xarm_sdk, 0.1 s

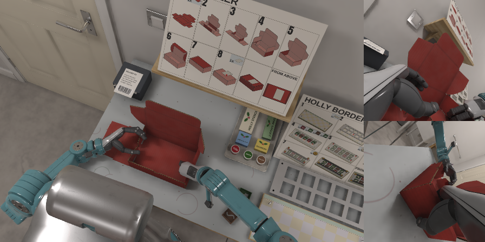R 393 -82 879, 39 3 -92, -6 100 0, 6, tips 15 38 122, 21 58 124, 4 60 123. L 378 127 935, 8 -99 -10, -98 -6 -19, 42, tips 20 -20 125, 21 -76 125, 5 -79 125. Base. Camera 24 -215 2281, 35 17 -92, 44 -90 0
right.set_servo_cartesian([392.9, -81.6, 878.6, 179.9, 23.0, -176.4])
right.set_gripper_position(57)
right.move_thumb(15.2, 37.6, 121.9)
right.move_index(20.7, 58.4, 123.6)
right.move_middle(4.4, 59.6, 123.0)
left.set_servo_cartesian([377.9, 127.0, 935.1, -117.6, -77.5, -148.6])
left.set_gripper_position(376)
left.move_thumb(20.1, -20.1, 124.7)
left.move_index(21.0, -76.1, 125.2)
left.move_middle(4.6, -79.0, 125.5)
base.move(0.0, 0.0, 0.0)

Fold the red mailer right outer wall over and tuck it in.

right.set_servo_cartesian([393.2, -82.0, 874.2, 180.2, 27.5, -176.2])
right.set_gripper_position(2)
right.move_thumb(17.5, 46.8, 119.6)
right.move_index(20.5, 52.7, 121.4)
right.move_middle(4.4, 58.7, 122.8)
left.set_servo_cartesian([377.6, 127.0, 931.5, -117.4, -77.5, -148.8])
left.set_gripper_position(397)
left.move_thumb(15.5, -17.9, 123.9)
left.move_index(21.3, -76.3, 125.8)
left.move_middle(4.6, -78.3, 125.3)
